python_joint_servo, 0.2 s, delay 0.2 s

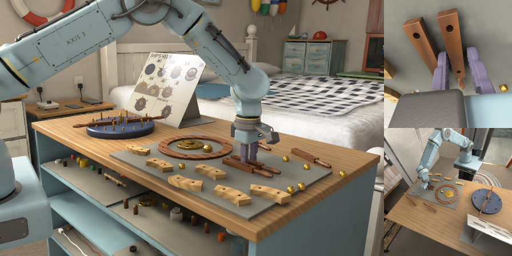R joints 14 54 4 79 -20 56 -124, 661 -121 23, 0 0 -100, 98 20 -1, 26. Torso joints 505. Base. Camera 95 -767 332, 51 82 -25, 85 -53 1
arm.servo_j([0.237, 0.938, 0.071, 1.378, -0.343, 0.972, -2.173])
arm.gripper.move(0.026)
torso.move(0.505)
base.move(0.000, 0.000, 0.000)

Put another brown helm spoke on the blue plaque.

arm.servo_j([0.239, 0.943, 0.073, 1.369, -0.344, 0.985, -2.179])
arm.gripper.move(0.000)
